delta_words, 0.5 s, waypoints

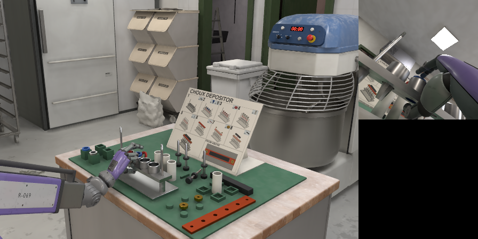R -157 552 1289, 73 19 66, 15 -98 13, 70, tips 15 5 122, 24 90 123, 6 90 123, -8 31 78, -18 32 71. Base. Camera 1550, 0 30 95, 100 0 0

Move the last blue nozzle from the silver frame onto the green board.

R left 18 up 5 near 17 tipnear 13 tipleft 14 open 6t500497500i500503499m500503500r500500500l500500500 B500500500
